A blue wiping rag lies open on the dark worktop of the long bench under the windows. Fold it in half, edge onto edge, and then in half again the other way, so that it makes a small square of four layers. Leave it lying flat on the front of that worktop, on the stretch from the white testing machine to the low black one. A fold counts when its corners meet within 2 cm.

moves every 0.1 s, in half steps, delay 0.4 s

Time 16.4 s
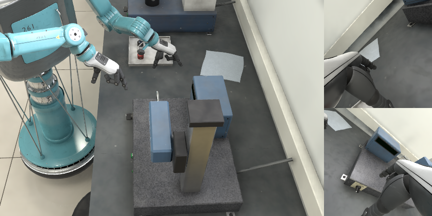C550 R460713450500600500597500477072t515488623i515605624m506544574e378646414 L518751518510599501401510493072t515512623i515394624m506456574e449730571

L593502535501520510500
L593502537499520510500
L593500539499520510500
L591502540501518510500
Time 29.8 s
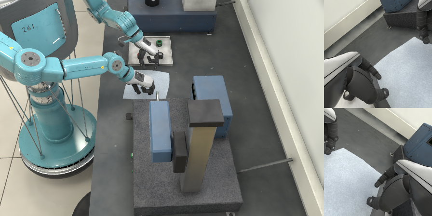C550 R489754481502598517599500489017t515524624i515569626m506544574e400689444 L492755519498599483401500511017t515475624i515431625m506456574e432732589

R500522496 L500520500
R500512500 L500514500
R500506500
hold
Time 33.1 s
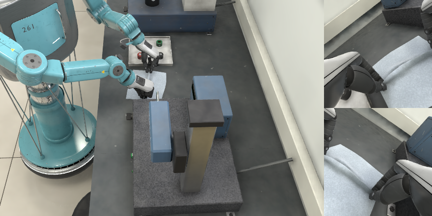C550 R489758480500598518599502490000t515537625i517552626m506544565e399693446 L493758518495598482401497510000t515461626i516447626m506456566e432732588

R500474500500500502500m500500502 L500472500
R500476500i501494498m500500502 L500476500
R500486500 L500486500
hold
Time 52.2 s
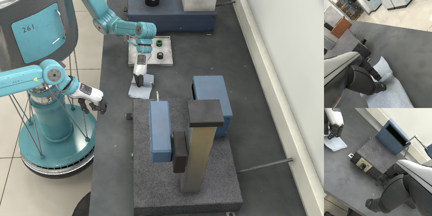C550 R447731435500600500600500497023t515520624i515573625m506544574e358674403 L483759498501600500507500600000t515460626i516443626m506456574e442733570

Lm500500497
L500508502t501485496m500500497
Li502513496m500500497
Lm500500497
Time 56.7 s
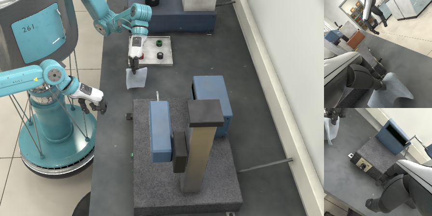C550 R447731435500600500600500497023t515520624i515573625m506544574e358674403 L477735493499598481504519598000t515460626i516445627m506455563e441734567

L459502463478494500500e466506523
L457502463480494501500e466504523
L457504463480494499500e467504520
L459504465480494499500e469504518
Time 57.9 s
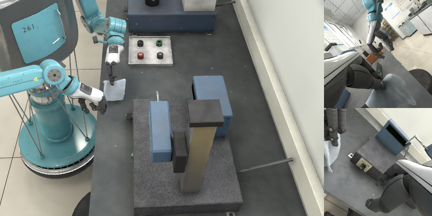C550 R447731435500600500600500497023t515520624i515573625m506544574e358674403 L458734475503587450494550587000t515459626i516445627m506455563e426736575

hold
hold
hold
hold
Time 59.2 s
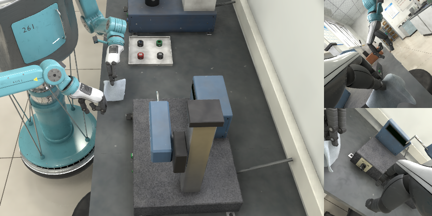C550 R447731435500600500600500497023t515520624i515573625m506544574e358674403 L458734475503587450494550587000t515459626i516445627m506455563e426736575

L502518498492500499500e501498520
L501520508492500501500
L499522516494500500500
L500520522494500498500
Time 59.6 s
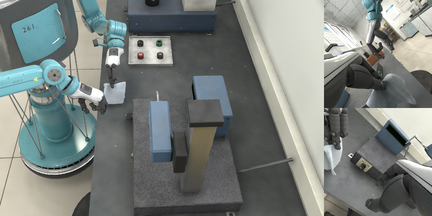C550 R447731435500600500600500497023t515520624i515573625m506544574e358674403 L459736472504585447495553584000t515459626i516445627m506455563e428736577

L498520528494500500500
L498518530496500500500
L498518530496500500500
L498518528496500498500
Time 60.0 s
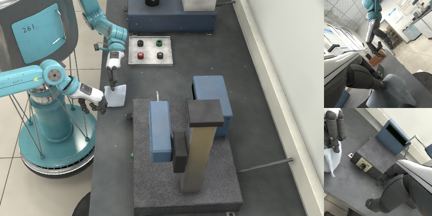C550 R447731435500600500600500497023t515520624i515573625m506544574e358674403 L459740474504582443495558582000t515459626i516445627m506455563e427735583

L499512518496500500500
hold
hold
hold
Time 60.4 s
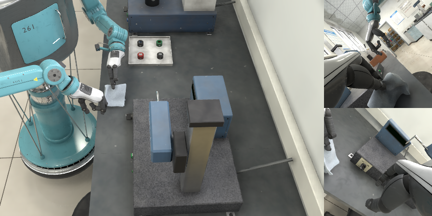C550 R447731435500600500600500497023t515520624i515573625m506544574e358674403 L458744480504580440495561579000t515459626i516445627m506455563e426732592

L499508512
L498516524498500500500
L498520530496500498500
L498520528496500498500
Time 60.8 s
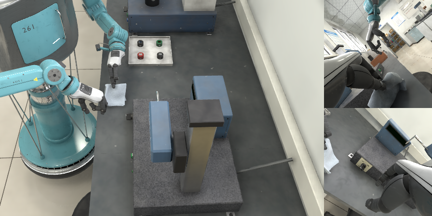C550 R447731435500600500600500497023t515520624i515573625m506544574e358674403 L458745482504579439495562579000t515459626i516445627m506455563e426732594

L498520526496500500500
L498520524
L498520522
L497518520
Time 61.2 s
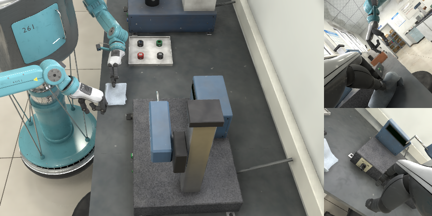C550 R447731435500600500600500497023t515520624i515573625m506544574e358674403 L458748487505578437496563577000t515459626i516445627m506455563e427728601

L497518520
L499518520
L501512514
L500504504
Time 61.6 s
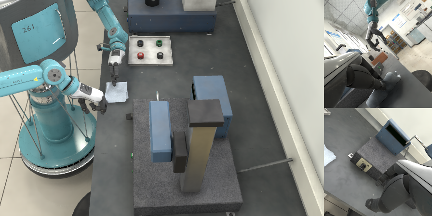C550 R447731435500600500600500497023t515520624i515573625m506544574e358674403 L458752492504577436495564577000t515459626i516445627m506455563e427725606

hold
hold
L500502504
L501506510498500500500
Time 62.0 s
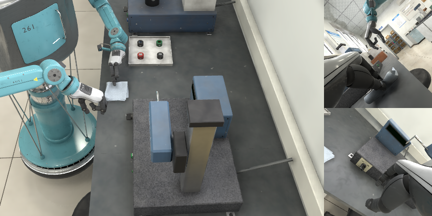C550 R447731435500600500600500497023t515520624i515573625m506544574e358674403 L457755495504577436495564577000t515459626i516445627m506455563e427724608

L499508512496500500500
L499508512
L499506512
L499504510
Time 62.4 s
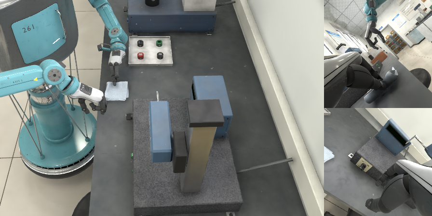C550 R447731435500600500600500497023t515520624i515573625m506544574e358674403 L458756496504576436495565576000t515459626i516445627m506455563e426723609

L498504506
hold
hold
hold
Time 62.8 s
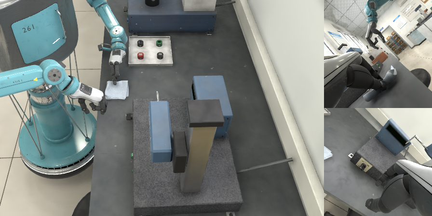C550 R447731435500600500600500497023t515520624i515573625m506544574e358674403 L457757498504576435495565575000t515459626i516445627m506455563e424723609

Lt501488497i502511497
Lt501500499i501500499m500500502
Lt500516500i499487500m500501506
Lt500517498i498483499m500501508
L500500500t500519497i498482498
Lt500518497i499491498m500499503
Lt500517499i500498500m500500502
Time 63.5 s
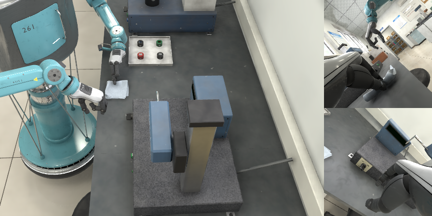C550 R447731435500600500600500497023t515520624i515573625m506544574e358674403 L457757499504576435495565575000t515461626i517445627m506455564e423723609

Lt500516500m500500502
hold
L500504502t499514503m500500502
Lt499514504
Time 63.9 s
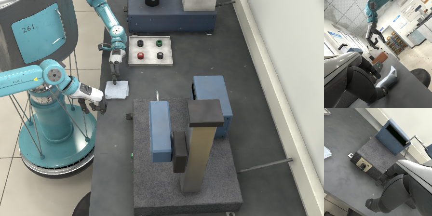C550 R447731435500600500600500497023t515520624i515573625m506544574e358674403 L457757498504575434495566575016t515472621i515427625m506455571e423723610

L498504504m500501501
L498504506t499514503
L501502508502502502500
L501500512504502502500
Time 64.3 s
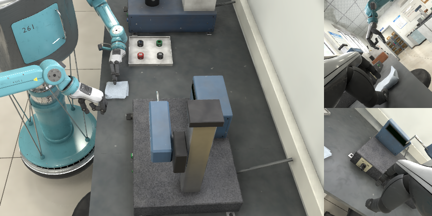C550 R447731435500600500600500497023t515520624i515573625m506544574e358674403 L457756498504575434495566575019t516476621i515428626m506456574e424723610

L499498518506500500500t499514502
L500494522506500500500
L500492524508500501500t499510501
L500486524514500501500t499507501
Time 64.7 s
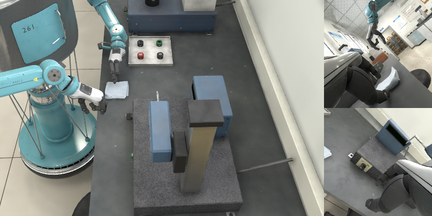C550 R447731435500600500600500497023t515520624i515573625m506544574e358674403 L457755499503576435495565576021t516478624i515429626m506457574e425722611

L500476524520500501500t499502500
L502466524522500502500t500494500
L502464524526500502500t501489499
L503474520522500500500
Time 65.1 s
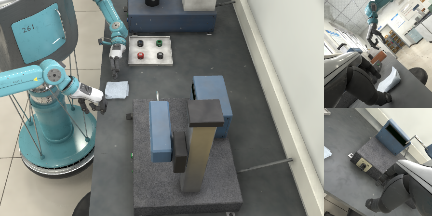C550 R447731435500600500600500497023t515520624i515573625m506544574e358674403 L457754504503579439495561579030t515487626i515429626m506457574e429716617

L503488510t501494499
Lt500497499
L500500500
hold
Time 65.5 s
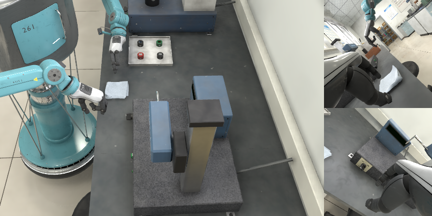C550 R447731435500600500600500497023t515520624i515573625m506544574e358674403 L457747510502589454495546589024t515482625i515429626m506457574e431713620

R507506514500492500500
R517518537500478502500
R524526554500468504500
R527528562498464502500
R527528562498464502500
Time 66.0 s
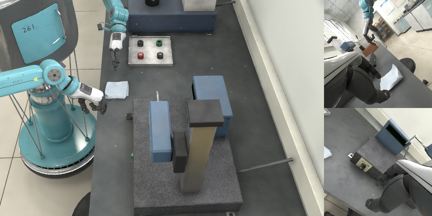C550 R447731435500600500600500498023t515520624i515573625m506544574e358674404 L457747511502590456495544590020t515478624i515429626m506457574e431712620

R526528560500464502500
R526528558500464502500
R526528558498464502500e552506532
R524528558498464504500
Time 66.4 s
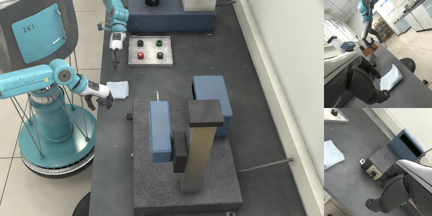C550 R452736446498600499598502521023t515520624i515573625m506544574e368677408 L457747511502590456495544590020t515478624i515429626m506457574e431712620

R522530553498466504500
R518532549498470504500
R515534545498474502500
R513534541496476502500
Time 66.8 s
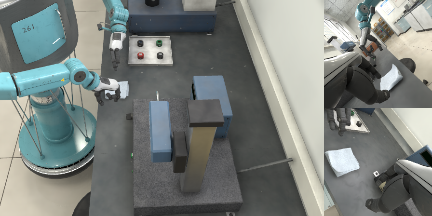C550 R458742459496600497588505547023t515520624i515573625m506544574e379679415 L457747511502590456495544590020t515478624i515429626m506457574e431712620

R513536539496476504500
R510528531498480504500
hold
R500502502
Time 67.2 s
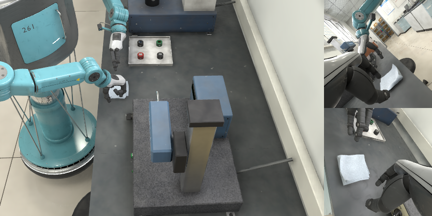C550 R462749469494600495576508564023t515520624i515573625m506544574e387683423 L457747511502590456495544590020t515478624i515429626m506457574e431712620

hold
hold
R498508500498500500500
R496516500
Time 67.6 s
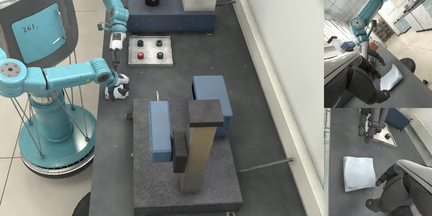C550 R463754474493599493568510572023t515520624i515573625m506544574e390686427 L457747511502590456495544590020t515478624i515429626m506457574e431712620

R496518502
R498516502
R498512500
R498510500
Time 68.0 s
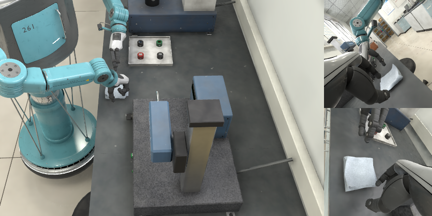C550 R463755474493599492568511572023t515520624i515573625m506544574e390687428 L457747511502590456495544590020t515478624i515429626m506457574e431712620

hold
hold
R502506502
R506506504i501501500
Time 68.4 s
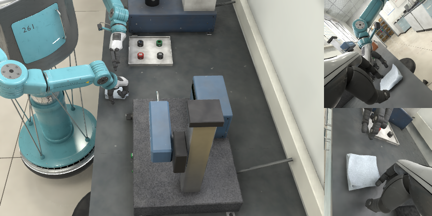C550 R462758474493599492568511572023t515520624i515573625m506544574e390688428 L457747511502590456495544590020t515478624i515429626m506457574e431712620

R508504503
R508504503i500503501
R508504503
R508504503i499504501
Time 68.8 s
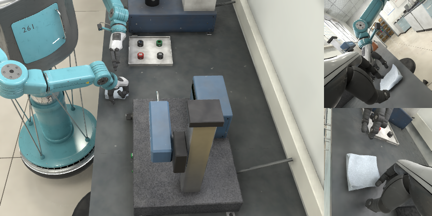C550 R463758475493599492568510572022t515520624i515571625m506544574e390688429 L457747511502590456495544590020t515478624i515429626m506457574e431712620

hold
hold
Ri499504501
hold
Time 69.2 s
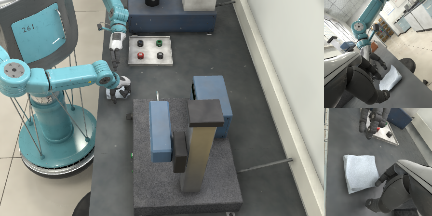C550 R465758476493599493568510572022t515520624i516572625m506544574e392688431 L457747511502590456495544590020t515478624i515429626m506457574e431712620

hold
Ri500504500 Le479516491
Le454532479
Le444542468
Le441542462
Le443540456
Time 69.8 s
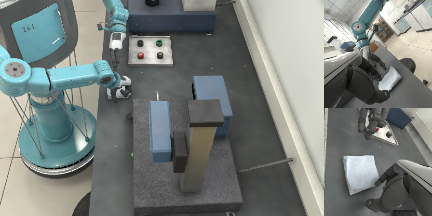C550 R465758476493599493568510572023t515520624i515573626m506544574e392689431 L457747511502590456495544590020t515478624i515429626m506457574e430714619

Le444538452
L500500500e446536448
Le461524459
hold
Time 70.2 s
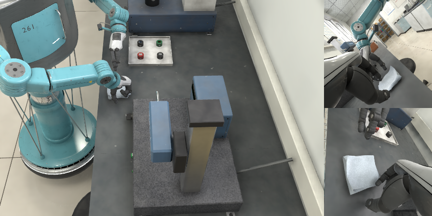C550 R465758476493599493568510572023t515520624i515574625m506544574e392688431 L457747511502590456495544590020t515478624i515429626m506457574e417722612

hold
hold
R498494498 L509500485512490503500i500503500
R493482492 L518500471524482504500t500496500i500506500
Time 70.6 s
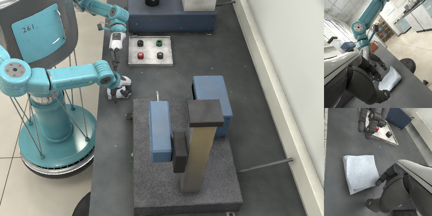C550 R465758476493599493568510572024t515520624i515574625m506544574e392688431 L457746511502590456495544590020t515478624i515429626m506457574e409727604

R487476481502504498500i499501500e484480469 L524500464530478504500i500506499
R480474469504510494500i500498500 L524502466530478504500t500496500
R471476462506512494500i500497500 L526506468529478506500t500496500i500502500
R467476456508512493500 L526512468529478508500t500499500i500501500e547516434
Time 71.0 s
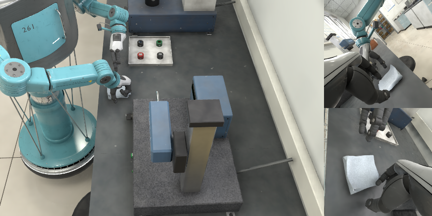C550 R465756475493599492568511572025t515520624i515576626m506544574e391688430 L459747508503593464489536593018t515477624i515431626m506457574e412730599

R467478454508514493500 L526518470529478508500t500495499i501507499m500500498e556508442
R469480458506512494500 L526520470527478510500t499500500i500501500m500499500e552504442
R480488473504508498500 L528522470527478510500t500494499i500505499m500500499e552502442
L526522472525480508500t500500501i499497501m500500501e554496448
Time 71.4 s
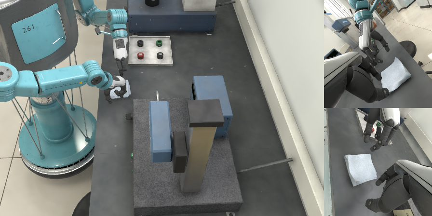C550 R459751468497600496574504567024t515520624i515574626m506544574e383684419 L465749502503599486472515595012t515472624i515435625m506457574e421736584

R500500500 L517514483516488505500e536496469
hold
Lt500501500i500499500
hold
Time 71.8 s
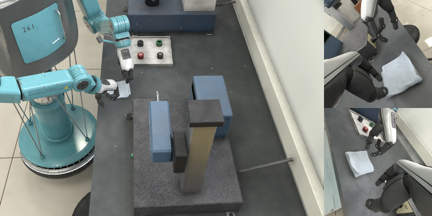C550 R455748462500600500578500562023t515520624i515574626m506544574e375683414 L470753496496600506457493590006t515469624i515439625m507457573e432736572

L502502500502500500500
R500500500 L502512500508502503500
L504522498515504507500
L504522498
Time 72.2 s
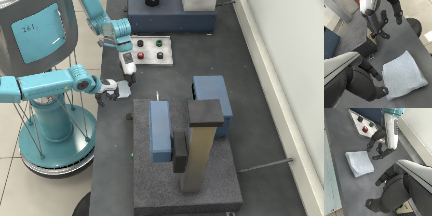C550 R455748462500600500578501562023t515520624i515574626m506544574e376683414 L471754496496600508455491589009t515471624i515436625m507457574e434735570

L502516500
L498510502
hold
L500502500
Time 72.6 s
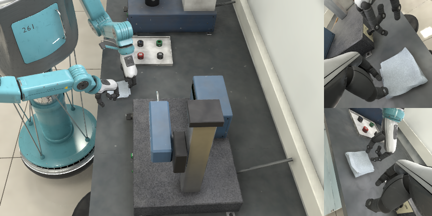C550 R455748462500600500578501562023t515520624i515574626m506544574e376683414 L471757496493599515457483589009t515471624i515436625m507457574e436735568

hold
Lt500503500i500496500
L498502502498500498500t500507500i500491500
L496502506496500498500t500506500i500490500
L497502508494500496500i499490500
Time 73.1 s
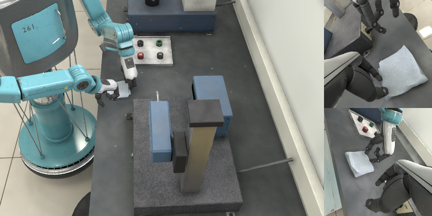C550 R455748462500600500578501562023t515520624i515574626m506544574e376683414 L471758496493599515457483589009t515471624i515437625m507457574e436735569

L496502506492502497500
L496502506492502497500
L498502506494500496500i500497501
L498502504496500498500t501494499i501502500
